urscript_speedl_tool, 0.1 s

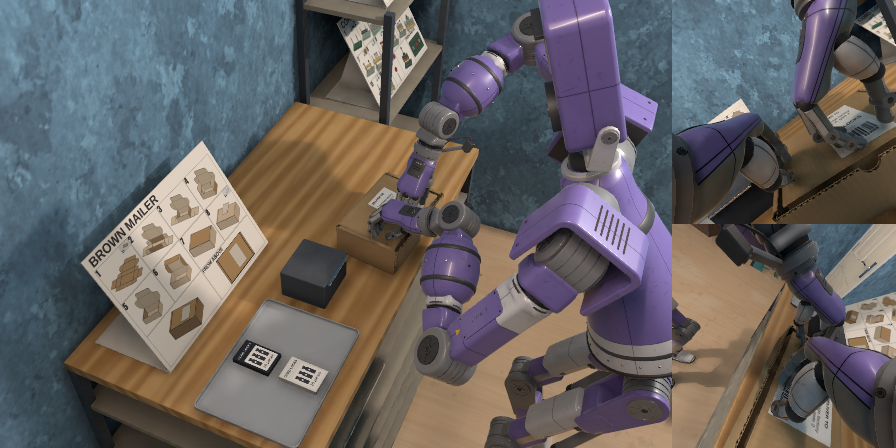R 191 1156 1298, 7 98 19, -59 19 -79, 27, tips 15 25 124, 21 65 124, 4 68 125, -12 69 122. L 110 1153 1211, -36 90 22, 76 43 -49, 10, tips 15 -34 124, 21 -59 125, 4 -59 125, -12 -60 122. Base. Camera 2067, 0 68 73, 100 0 0

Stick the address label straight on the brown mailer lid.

speedl(in_tool([-0.013, 0.023, -0.003, 0.00, 0.00, 0.00]), a=5) # right
rq_move(171) # right
set_thumb([0.000, 0.000, 0.000]) # right
set_index([-0.004, 0.015, 0.004]) # right
set_middle([0.000, 0.000, 0.000]) # right
set_ring([0.000, 0.000, 0.000]) # right
speedl(in_tool([0.000, 0.000, 0.000, 0.00, 0.00, 0.00]), a=5) # left
rq_move(205) # left
set_thumb([0.000, 0.000, 0.000]) # left
set_index([0.000, 0.000, 0.000]) # left
set_middle([0.000, 0.000, 0.000]) # left
set_ring([0.000, 0.000, 0.000]) # left
set_base([0.000, 0.000, 0.00])
